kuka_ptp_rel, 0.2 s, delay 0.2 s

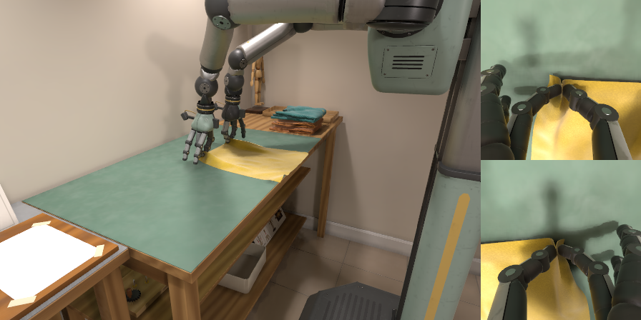R joints 96 9 -128 69 -53 12 -116, 645 -101 853, 11 0 -99, 0 -100 0, 0, tips 0 -13 144, 23 78 145, 0 3 146, -23 78 145. L joints 95 7 -126 68 -55 11 -116, 644 81 854, 11 0 -99, 0 -100 0, 0, tips 0 11 146, 23 -77 146, 0 -5 147, -23 -78 145. Torso joints 769. Base. Camera 42 884 1207, 46 -81 -36, -87 -49 -1

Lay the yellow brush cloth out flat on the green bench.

R: PTP_REL {A1 -0.23, A2 -0.14, A3 -0.17, A4 -1.43, A5 0.39, A6 0.53, A7 -0.82}
R: GRIP(0.2)
L: PTP_REL {A1 -0.40, A2 -1.18, A3 -0.38, A4 -2.44, A5 0.06, A6 0.81, A7 -0.76}
